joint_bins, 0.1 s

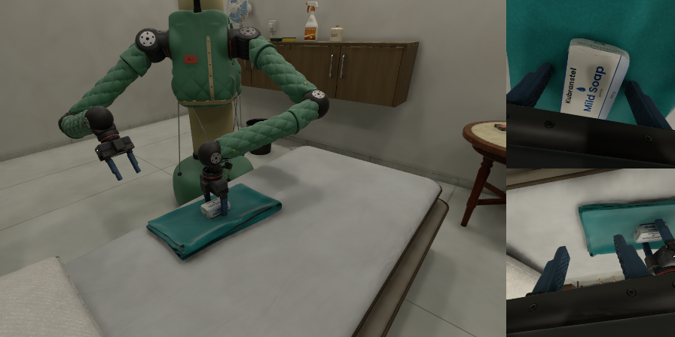R joints 32 45 -37 113 59 -74 -6, 754 -205 181, 35 42 -84, -77 64 0, 58. L joints 62 32 -84 92 65 -82 9, 773 90 41, 0 0 -100, 78 63 0, 95. Torso joints 375. Camera 1639 200 614, -90 3 -44, 4 100 -2

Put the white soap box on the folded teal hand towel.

128 128 128 128 128 128 128 135 129 128 128 129 129 127 128 221 128
